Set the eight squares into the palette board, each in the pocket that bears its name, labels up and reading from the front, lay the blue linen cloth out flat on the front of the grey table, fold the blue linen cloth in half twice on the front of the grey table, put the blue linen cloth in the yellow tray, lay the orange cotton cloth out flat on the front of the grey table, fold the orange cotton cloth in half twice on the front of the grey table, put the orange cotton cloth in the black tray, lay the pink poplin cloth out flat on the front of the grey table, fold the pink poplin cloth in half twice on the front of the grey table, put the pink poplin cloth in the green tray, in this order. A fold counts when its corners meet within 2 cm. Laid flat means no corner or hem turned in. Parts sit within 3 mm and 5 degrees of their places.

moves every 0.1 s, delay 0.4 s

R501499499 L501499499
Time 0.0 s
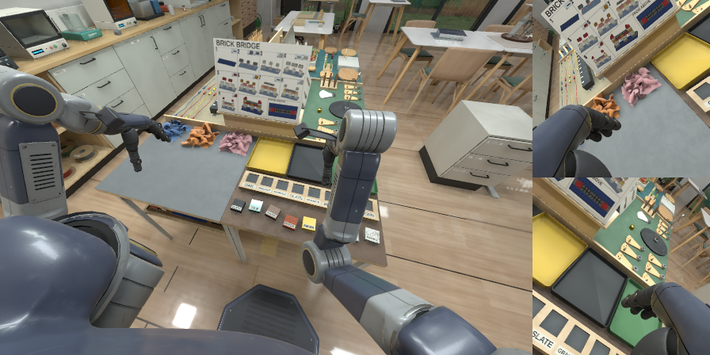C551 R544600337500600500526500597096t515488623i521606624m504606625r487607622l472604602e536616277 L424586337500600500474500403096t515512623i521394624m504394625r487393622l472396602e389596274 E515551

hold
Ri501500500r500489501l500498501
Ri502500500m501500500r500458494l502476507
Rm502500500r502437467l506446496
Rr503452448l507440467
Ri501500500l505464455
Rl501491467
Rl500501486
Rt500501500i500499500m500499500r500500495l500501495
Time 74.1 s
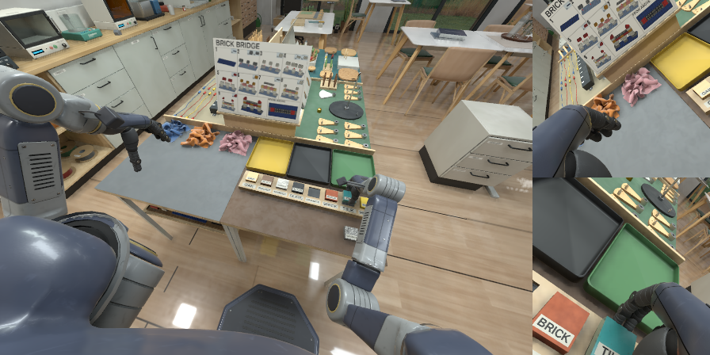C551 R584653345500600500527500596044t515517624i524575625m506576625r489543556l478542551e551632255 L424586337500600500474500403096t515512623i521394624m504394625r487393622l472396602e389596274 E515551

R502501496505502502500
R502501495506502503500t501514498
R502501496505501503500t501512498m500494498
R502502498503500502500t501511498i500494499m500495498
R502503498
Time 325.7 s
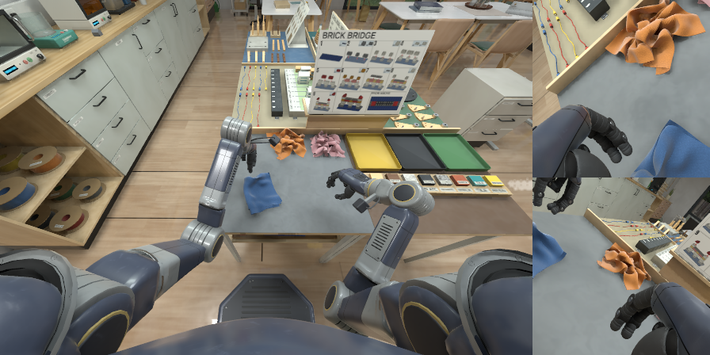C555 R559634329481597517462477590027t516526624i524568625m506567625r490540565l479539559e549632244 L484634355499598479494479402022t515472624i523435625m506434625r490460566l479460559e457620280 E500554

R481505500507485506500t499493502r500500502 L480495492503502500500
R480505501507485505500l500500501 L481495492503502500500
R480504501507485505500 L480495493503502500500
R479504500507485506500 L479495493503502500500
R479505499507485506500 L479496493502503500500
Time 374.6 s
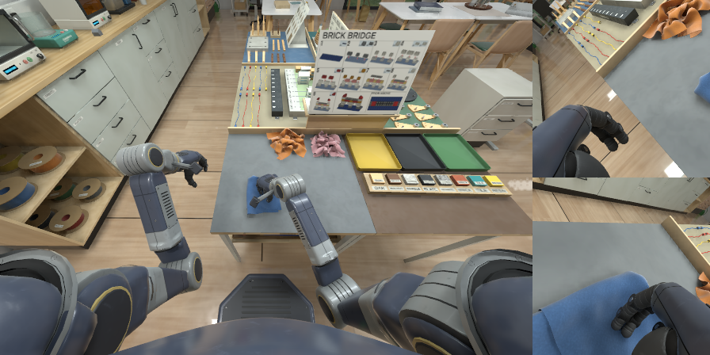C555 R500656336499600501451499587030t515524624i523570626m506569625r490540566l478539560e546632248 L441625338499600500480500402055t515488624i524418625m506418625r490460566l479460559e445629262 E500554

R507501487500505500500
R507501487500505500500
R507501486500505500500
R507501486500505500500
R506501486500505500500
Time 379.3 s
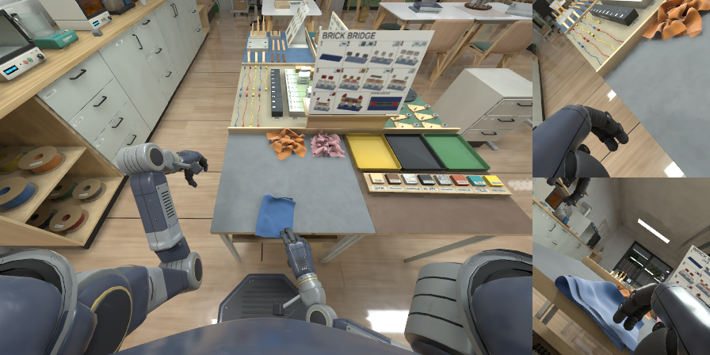C554 R517660292483573566482431571050t515515624i524579626m506579625r490540566l478539560e595610208 L441625339499600500480500402055t515488624i524418625m506418625r490460566l479460559e445629263 E500554

R498499507
R497499507
R497500507
R498502506
R499505504
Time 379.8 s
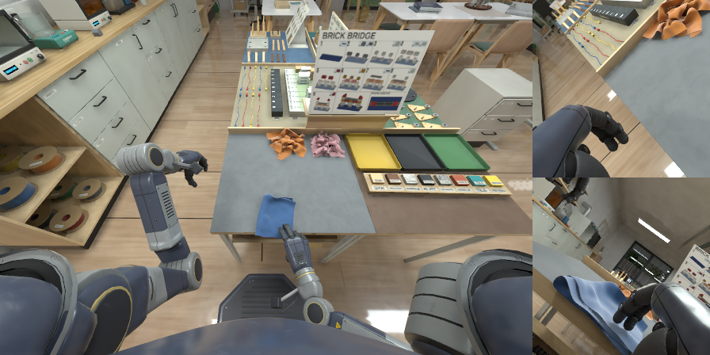C554 R516661296483573566482432571050t515515624i524579626m506579625r490540566l478539560e594612209 L441625339499600500480500402055t515488624i524418625m506418625r490460566l479460559e445629263 E500554

R499507501
R499506497
R500503493
R500502493
R500500494499500500500i499498500
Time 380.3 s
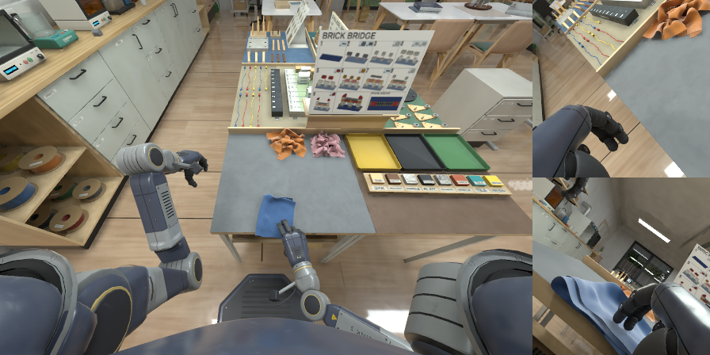C554 R515662300483573566482432571050t515515624i524579626m506579625r490540566l478539560e592614211 L441625338499600500480500402055t515488624i524418625m506418625r490460566l479460559e445629263 E500554

R500497496m500498500
R499494498i499497499
R499495502
R499497506i501500500
R499498507
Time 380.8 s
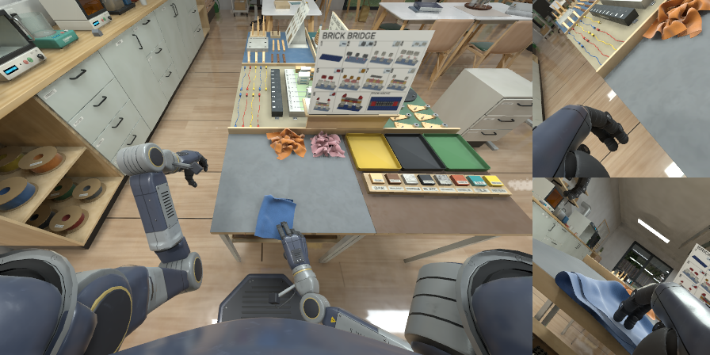C554 R513668302483573566482431570052t515515624i524581626m506581625r490540566l478539560e591618215 L439630342499600500481500402055t515488624i524418625m506418625r490460566l479460559e443634266 E500554

R499498506
R499499506
R499500505
R500500502
hold
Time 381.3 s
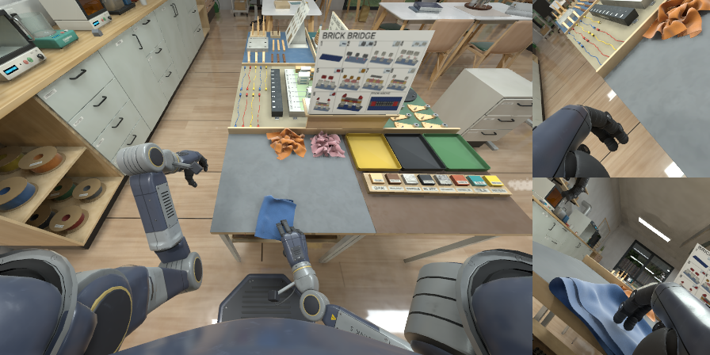C554 R515662300483573566482432571050t515515624i524579625m506579625r490540566l478539560e591614210 L441625339499600500480500402055t515488624i524418625m506418625r490460566l479460559e445629263 E500554

hold
hold
R500496501e497500496
R499493503
R499491501
R500490500
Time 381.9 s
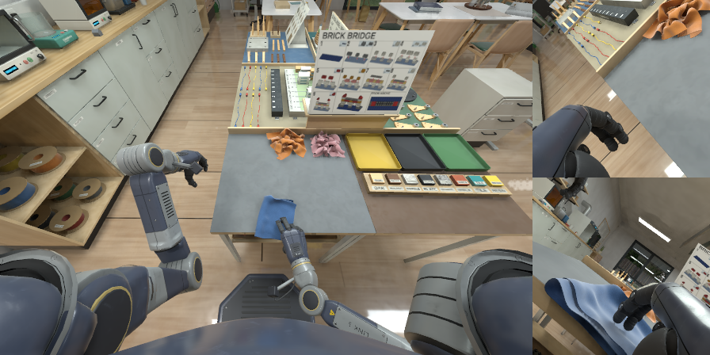C555 R514661302483573566482432571050t515515624i524579625m506579625r490540566l478539560e590615211 L441625338499600500480500402055t515488624i524418625m506418625r490460566l479460559e445629263 E500554

R500490499
R500489499
R500489499
R500491500
R499492500
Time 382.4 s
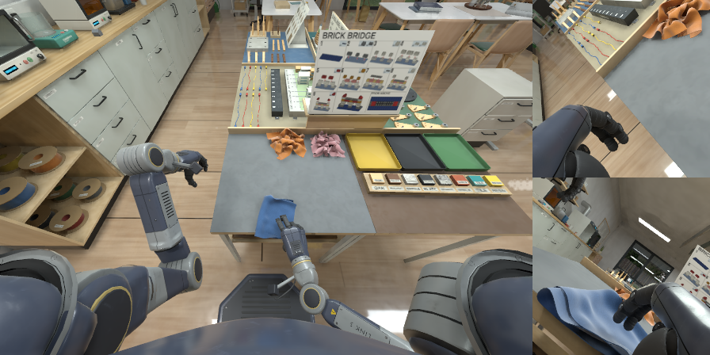C555 R514658303483573566482432571050t515515624i524579625m506579625r490540566l478539560e590614209 L441625338499600500480500402055t515488624i524418625m506418625r490460566l479460559e445629263 E500554

R499493500
hold
hold
hold
hold
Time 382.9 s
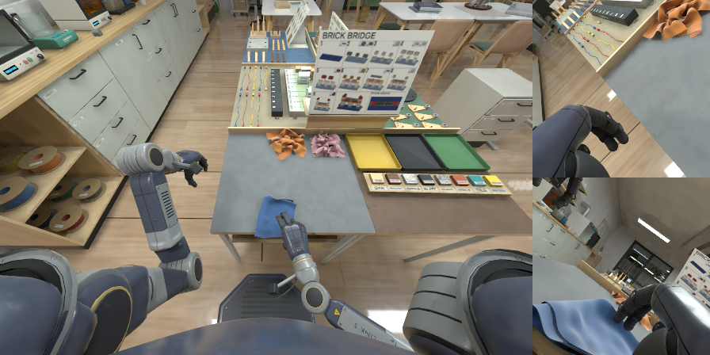C554 R514653303483573566482432571050t515515624i524579625m506579625r490540566l478539560e590613207 L441625339499600500480500402055t515488624i524418625m506418625r490460566l479460559e445629263 E500554

R501500498t500503500i500497500m500497500
R501501497t500505500i500495500m500495500
R501502496i500495500m500495500
R501502496t500504500i500495500m500495500
R501502497t500504500i500495500m500495500
R501502497t500504500i500495500m500495500
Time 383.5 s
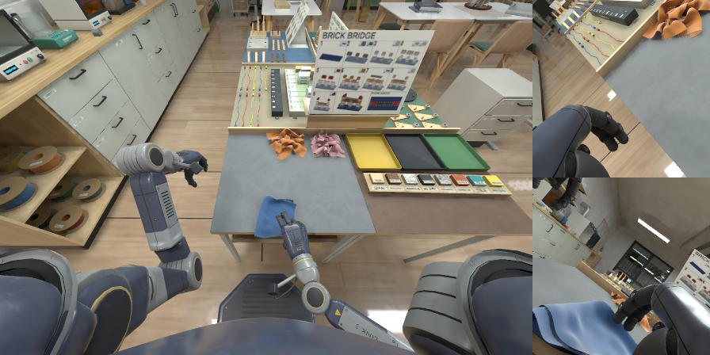C555 R514652303483573566482432571046t515516624i524577625m506577625r490540566l478539560e590613207 L441625338499600500480500402055t515488624i524418625m506418625r490460566l479460559e445629263 E500554

R500502496t500504500i500495500m500495500
R500503496t500504500i500495500m500495500
R501502497t500504500i500495500m500495500
R501501498t500504500i500495500m500495500
Rt500504500i500495500m500495500
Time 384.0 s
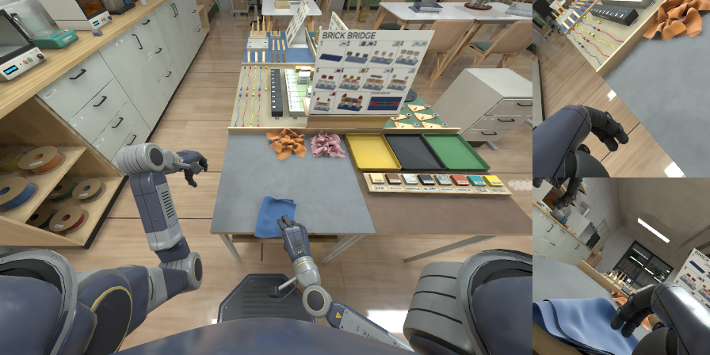C554 R515653301483573566482432571032t515522624i524569625m506569625r490540566l478539560e591612207 L441625338499600500480500402055t515488624i524418625m506418625r490460566l479460559e445629263 E500554

Rt500505500i499495500m500495500
R500500499t500505500i499494500m500495500
Rt500505500i500494500m500495500
Rt499505500i500494500m500494500
Rt499505500i500494500m500494500
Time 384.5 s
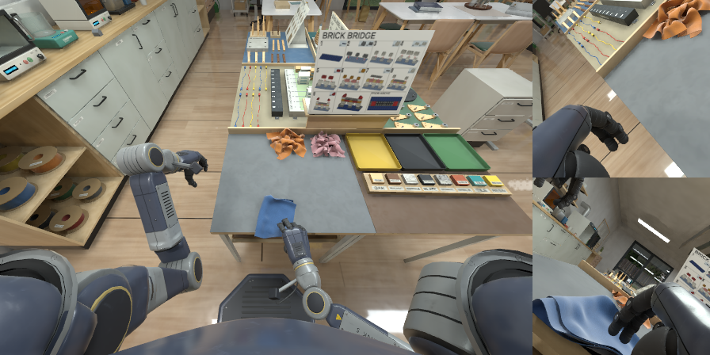C554 R515654300483573566482432571018t515528624i524561626m506561625r490540566l478539560e592612207 L441625338499600500480500402055t515488624i524418625m506418625r490460566l479460559e445629263 E500554

Rt500505500i500494500m500494500
Rt500505500i500494499m500494500
Rt500507499m500494499
Rt500507498i499496499m499496498
Rt501515495i497492497m499492495r500500498l501501498
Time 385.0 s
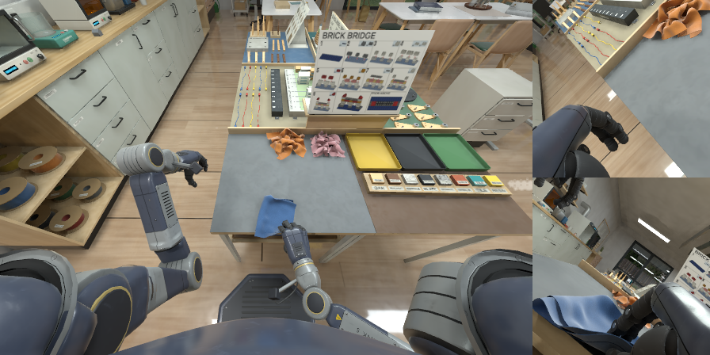C554 R515654300483573566482432571002t515535625i524553626m506552626r490540566l478539560e592612207 L441625338499600500480500402055t515488624i524418625m506418625r490460566l479460559e445629263 E500554

Rt502523492i496488496m498489494r500500497
Rt502526490i496488495m498488493r500500497l501500497
Rr500500497l500500497
Rr500500497
Rr500500497l500500498
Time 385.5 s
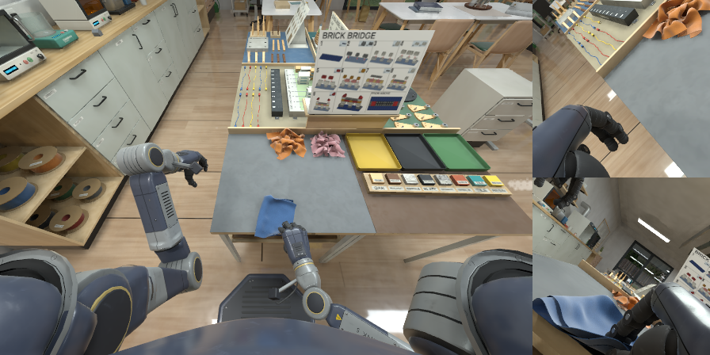C554 R515654300483573566482432571000t515535625i524549625m507550627r490540565l479539559e592612207 L441625338499600500480500402055t515488624i524418625m506418625r490460566l479460559e445629263 E500554

Rr500500497l501501498
Rl501501498
R500498500r500501497l500501498
R500494502499500500500l500500498
R500489505498499499500l500501498
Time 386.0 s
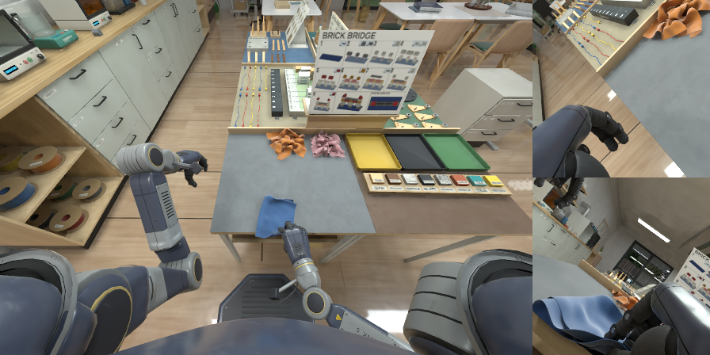C554 R515654300483573566482432571000t514535625i525549625m502549626r490540560l479540555e592612207 L441625338499600500480500402055t515488624i524418625m506418625r490460566l479460559e445629263 E500554

R499483508497498499500r499501499l500501499
R500480511496498499500
R501478513496498499500r500502499
R501476513496498499500
R502475514496498498500
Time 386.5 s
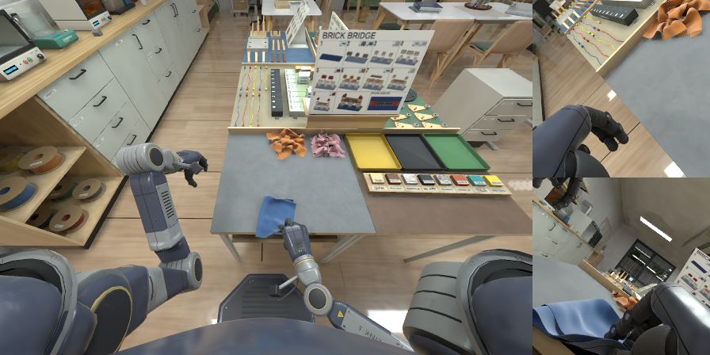C554 R515651302483575564481434572000t514535625i525549625m502549626r490541557l479541551e591612206 L441625338499600500480500402055t515488624i524418625m506418625r490460566l479460559e445629263 E500554

R502476514496498498500
R502477515495498498500
R503478517494498498500
R503480517494498498500
R503480516495499498500
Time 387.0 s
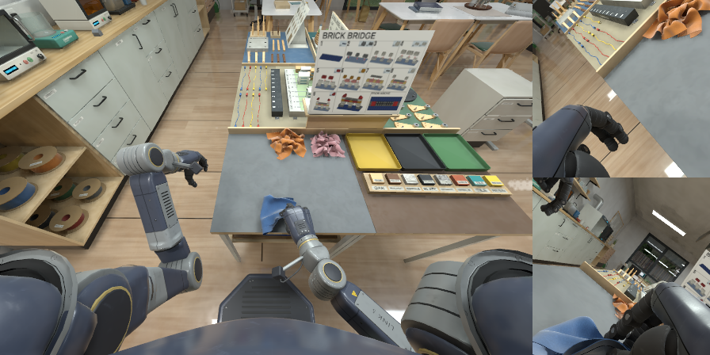C554 R515639310483580557477440577000t514535625i525549625m502549626r490543556l479542551e586614204 L441625339499600500480500402055t515488624i524418625m506418625r490460566l479460559e445629263 E500554

R503480516495499498500
R503479516495499498500
R503479516495499498500
R504480516495498498500
R506480516495497498500
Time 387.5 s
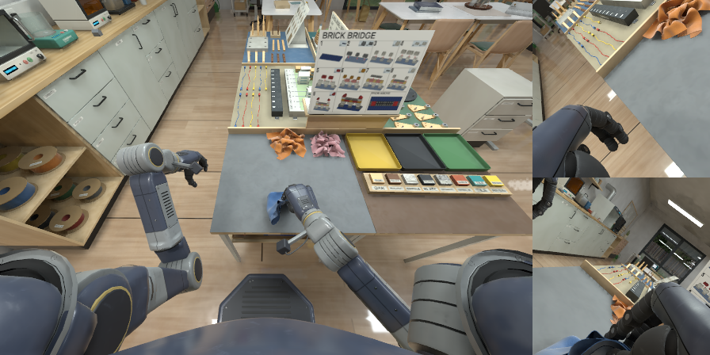C555 R517627319484586548472449582000t514535625i525549625m502549625r490543556l479542551e586621218 L441625338499600500480500402055t515488624i524418625m506418625r490460566l479460559e445629263 E500554

R506480515495497498500
R507481515496497498500
R507480514496497498500e426496539
R507479513495497498500
R507479512495497498500
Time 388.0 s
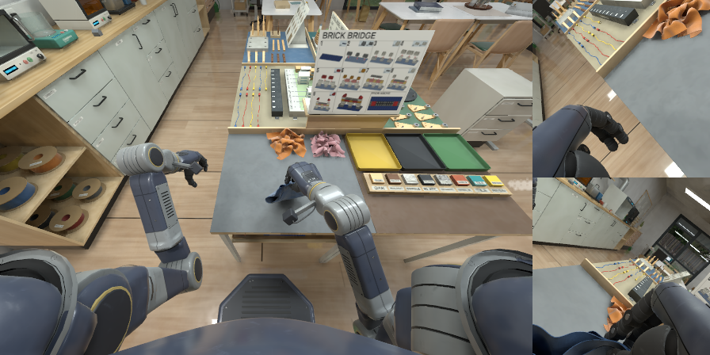C555 R520617328485591539468459585000t514535626i525549625m502549625r490543556l479542551e564631231 L441625338499600500480500402055t515488624i524418625m506418625r490460566l479460559e445629263 E500554

R507480512496497498500
R507484510497497498500
R506488506
R504493502499499499500
R502497500
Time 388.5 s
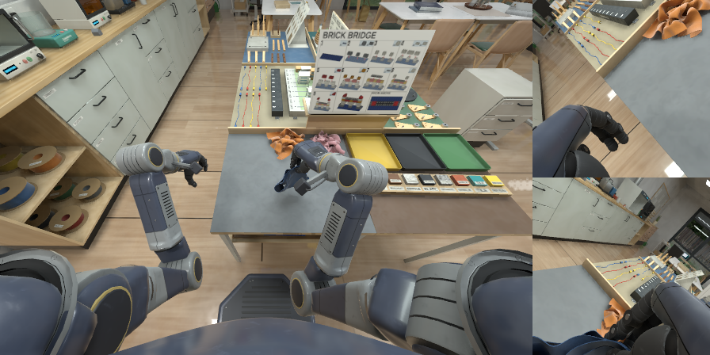C555 R524606335486594530462467586000t514535626i525549625m502549625r490543556l479542551e528628253 L441625338499600500480500402055t515488624i524418625m506418625r490460566l479460559e445629263 E500554

hold
hold
hold
B500496500
B500486500
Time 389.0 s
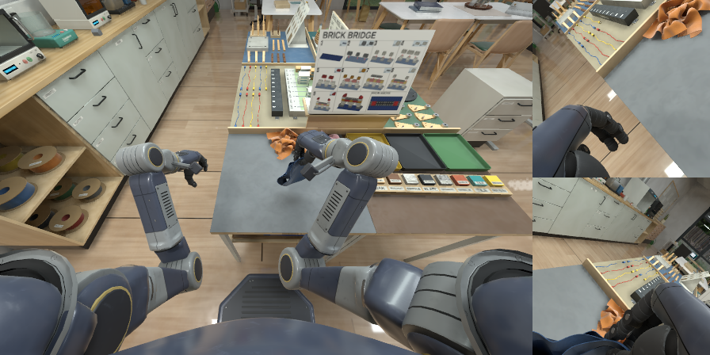C555 R526602338487596527459470586000t514535626i525549625m502548625r490543556l479542551e522622265 L441625338499600500480500402055t515488624i524418625m506418625r490460566l479460559e445629263 E500554

B500473500
B500460500
B500449499
B500442499
B500439500
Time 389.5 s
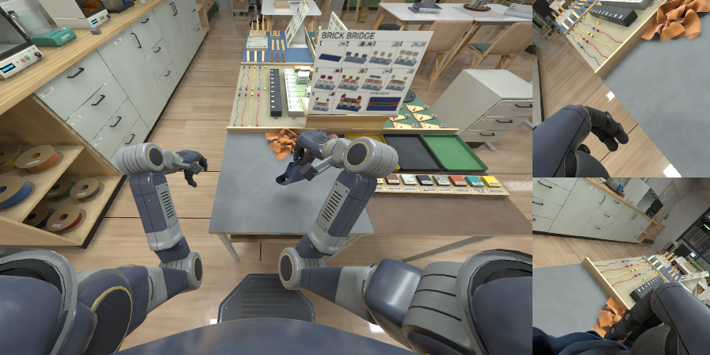C555 R527602338488596527458471586000t514535626i525549625m502548625r490543556l479542551e523622265 L443625338500600500480500402055t515488624i524418625m506418625r490460566l479460559e447629263 E500554

B500440500
B500444500
B500450500
B500459500
B500471499
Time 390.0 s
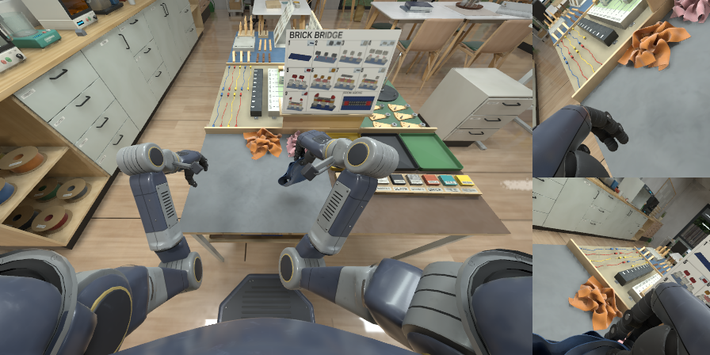C555 R531603339487595527459470586000t514535626i525549625m502548625r490543556l479542551e523623266 L446626339499600500480500402055t515488624i524418625m506418625r490460566l479460559e447630264 E500554

B500484499
hold
hold
hold
hold
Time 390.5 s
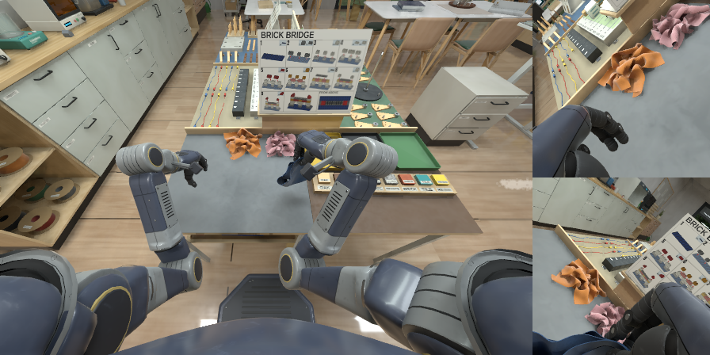C555 R525604337487595527459470586000t514535626i525549625m502548625r490543556l479542551e519623264 L441626338499600500480500402055t515488624i524418625m506418625r490460566l479460559e443631262 E500554

hold
hold
hold
hold
hold
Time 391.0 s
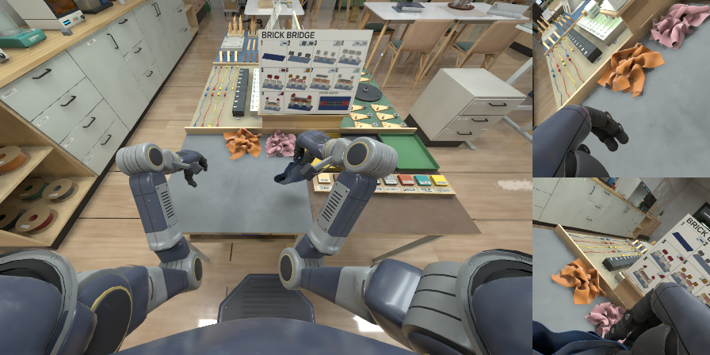C553 R530600347487595527456470585000t514535626i525549625m502548625r490543556l479542551e528620274 L445624346499600500483500402055t515488624i524418625m506418625r490460566l479460559e451628271 E500554

hold
hold
hold
hold
hold
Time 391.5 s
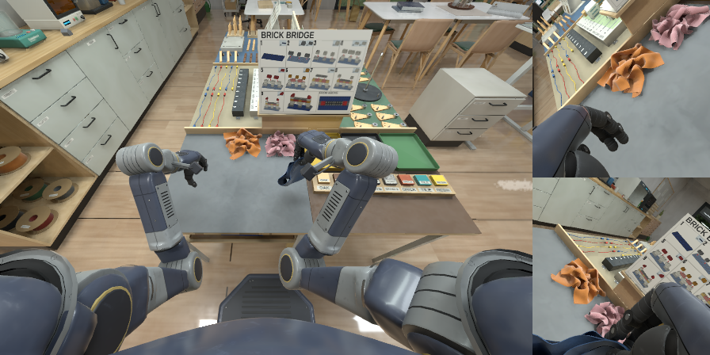C553 R530601347487595527456470585000t514535626i525549625m502548625r490543556l479542551e528620274 L445624346499600500483500402055t515488624i524418625m506418625r490460566l479460559e451628271 E500554

hold
hold
hold
hold
hold
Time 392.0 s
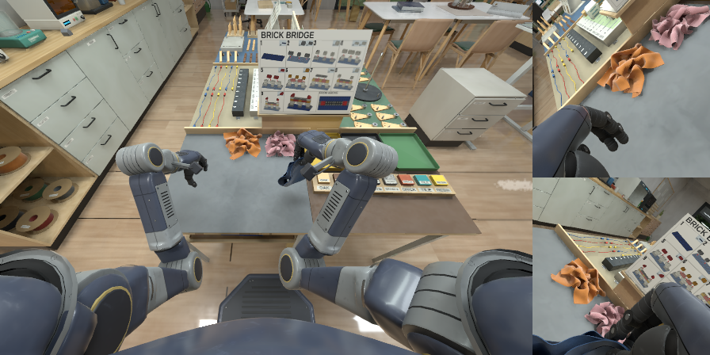C553 R530601347487595526456470585000t514535626i525549625m502548625r490543556l479542551e528620274 L445624346499600500483500402055t515488624i524418625m506418625r490460566l479460559e451628271 E500554

hold
hold
hold
hold
hold
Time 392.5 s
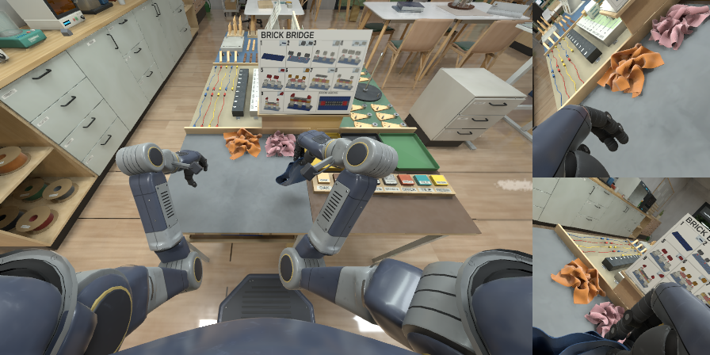C553 R530601347487595526456470585000t514535626i525549625m502548625r490543556l479542551e528620274 L445624346499600500483500402055t515488624i524418625m506418625r490460566l479460559e451628271 E500554

hold
hold
hold
hold
hold
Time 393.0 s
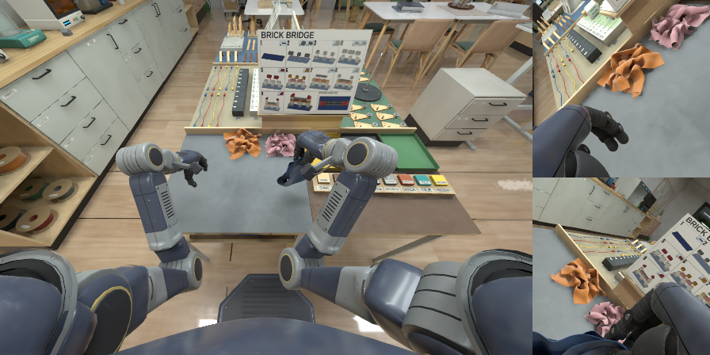C553 R530601347487595526456470585000t514535626i525549625m502548625r490543556l479542551e528620274 L445624346499600500483500402055t515488624i524418625m506418625r490460566l479460559e451628271 E500554

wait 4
R503499504
R507499510501499501500
R513499517
R517499524502499501500
R519500529503499501500
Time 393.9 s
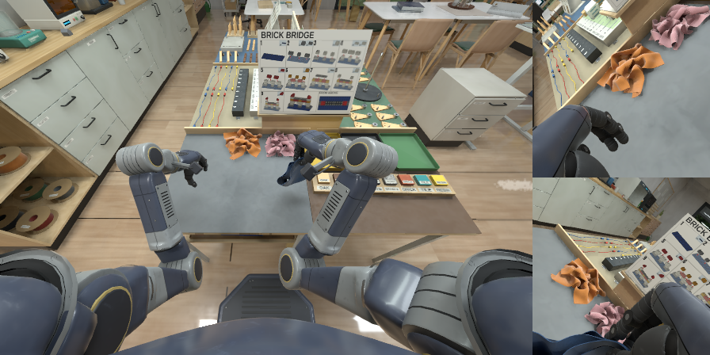C553 R530601347487595527456470585000t514535626i525549625m502548625r490543556l479542551e528620274 L445624346499600500483500402055t515488624i524418625m506418625r490460566l479460559e451628271 E500554

R520501530
R521501530502499501500
R521501530503499501500e505488522
R520501530503499501500
R518500530503499501500
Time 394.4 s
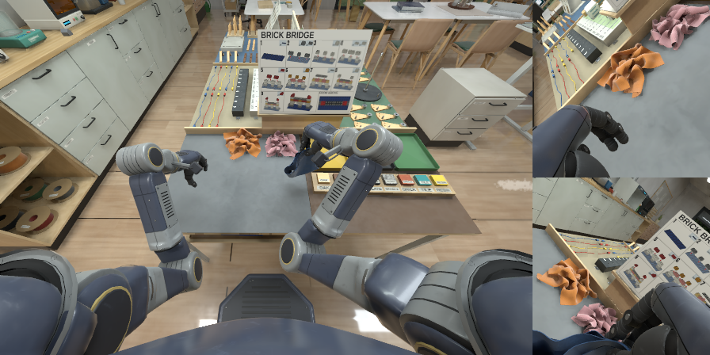C553 R536600359485595529455468583000t514535626i525549625m502548625r490543556l479542551e528617283 L445624346499600500483500402055t515488624i524418625m506418625r490460566l479460559e451628271 E500554

R518500530503499501500
R518500530
R515501532502500501500
R513502534502500501500
R512503534502500501500e510484518
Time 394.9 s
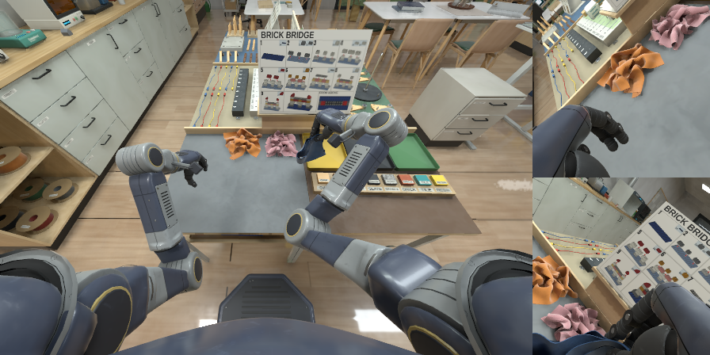C553 R546601376482593532454464581000t514535626i525549625m502548625r490543556l479542551e532610295 L445624346499600500483500402055t515488624i524418625m506418625r490460566l479460559e451628270 E500554

R512503533502500501500
R511504532502500501500
R511505532
R511504532502501500500
R511503532503501500500
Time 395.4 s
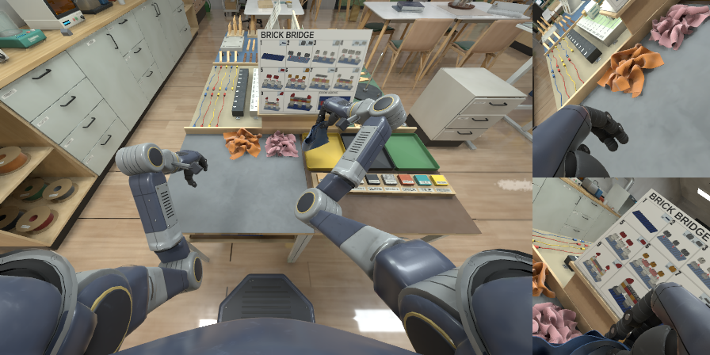C553 R554603395480592534454461580000t514535626i525549625m502548625r490543556l479542551e538602306 L445624346499600500483500402055t515488624i524418625m506418625r490460566l479460559e451628270 E500554

R509503530
R507503527502500501500
R505502520
R503500512
R501499505
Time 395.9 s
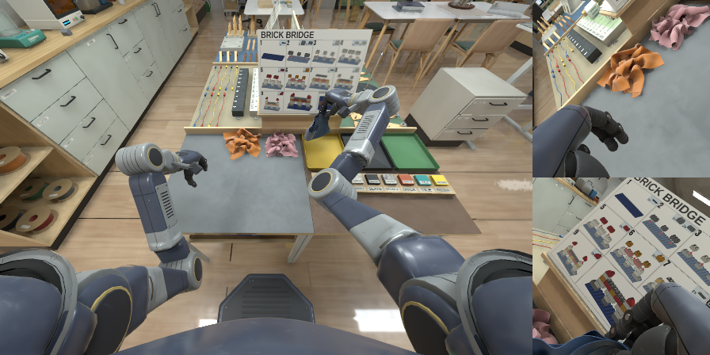C553 R560605414479591536454458578000t515535626i525549625m502548625r490543556l479542551e547593315 L445624346499600500483500402055t515488624i524418625m506418625r490460566l479460559e451628270 E500554

hold
hold
hold
hold
hold
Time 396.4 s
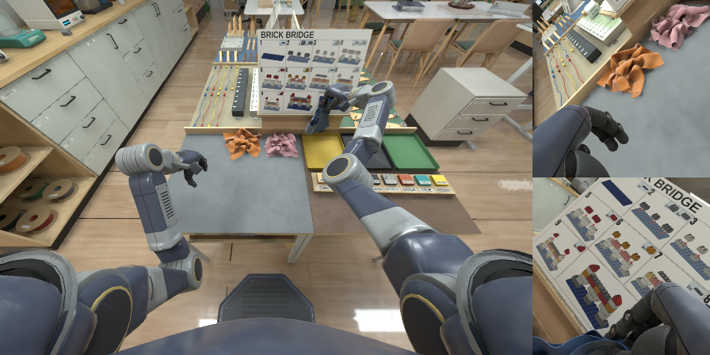C553 R562606424478590537455456578000t515535626i525549625m502548625r490543556l479542551e554587319 L445624346499600500483500402055t515488624i524418625m506418625r490460566l479460559e451628270 E500554

R499499498
hold
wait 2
R499504498
R499510498
R500514498
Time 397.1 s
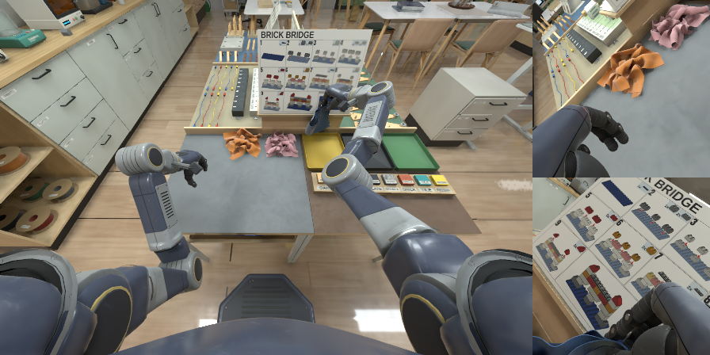C553 R562606424478590538455456578000t515535626i525549625m502548625r490543556l479542551e553587319 L445624346499600500483500402055t515488624i524418625m506418625r490460566l479460559e451628270 E500554

R501514498
R502513496
R503512494501500500500e497505497
R505510491502500501500
R506508489502500501500
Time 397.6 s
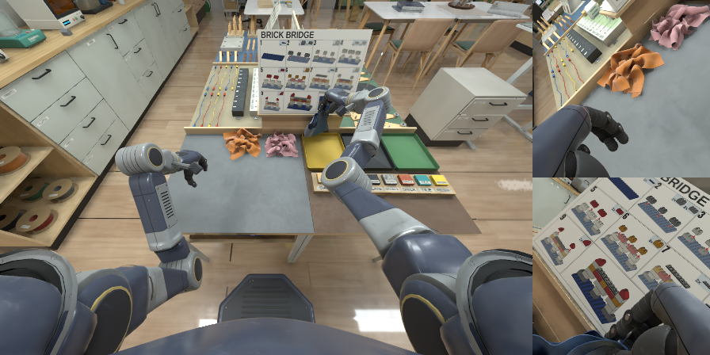C553 R562611423478590538455456578000t515535626i525549625m502548625r490543556l479542551e554589318 L445624346499600500483500402055t515488624i524418625m506418625r490460566l479460559e451628270 E500554

R507508488502500501500
R506508488503500502500
R506509488
R506508489502500501500
R507507489502500501500
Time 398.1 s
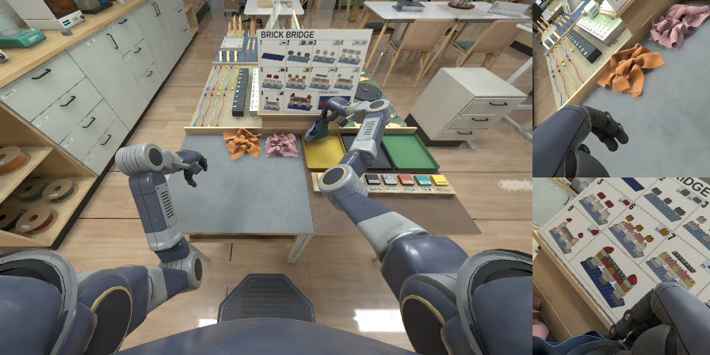C553 R564617420477589540455454577000t515535626i525549625m502548625r490543556l479542551e552593316 L445623346499600500483500402055t515488624i524418625m506418625r490460566l479460559e451628270 E500554

R507508488502500501500
R506507490502500501500
R505506492502500501500
R503502495501500501500
hold
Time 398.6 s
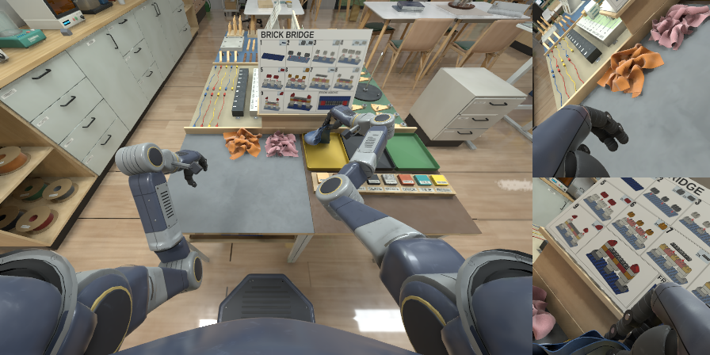C553 R568622414475586544457450575000t515535625i525549625m502548625r490543556l479542551e552599312 L445623346499600500483500402055t515488624i524418625m506418625r490460566l479460559e451628270 E500554

hold
hold
hold
hold
hold
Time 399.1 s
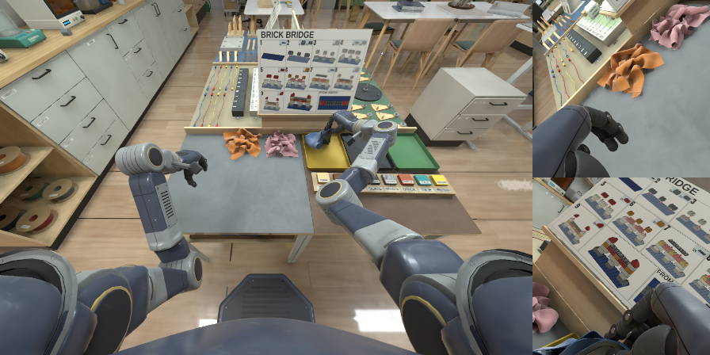C553 R570624412473585545458447574000t515535625i525549625m502548625r490543556l479542551e552601310 L445623346499600500483500402055t515488624i524418625m506418625r490460566l479460559e451628270 E500554

hold
R502501495501500500500
R504504491502500501500
R506505488502500501500
R506506487502500501500
R506506487502500501500
R505506487502500501500
R505505488503500502500
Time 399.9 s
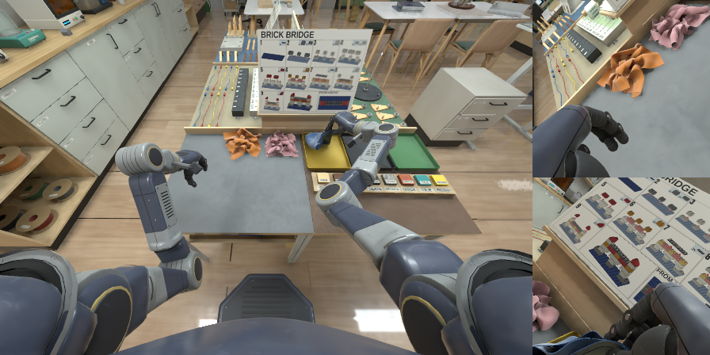C553 R571625410473584546458446573000t515535625i525549625m502548625r490543556l479542551e552603309 L445624346499600500483500402055t515488624i524418625m506418625r490460566l479460559e451628270 E500554

R505505488
R507506487502500501500
R506507487503500501500
R506508488502500501500
R506507489
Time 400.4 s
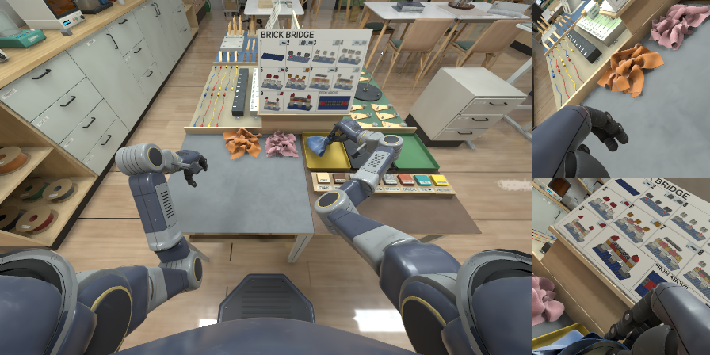C553 R574628404471582550459442571000t515535625i525549625m502548625r490543556l479542551e551607305 L445623346499600500483500402055t515488624i524418625m506418625r490460566l479460559e451628270 E500554

R505508490
R504509491
R505510491
R505510491e502500499
R504510493
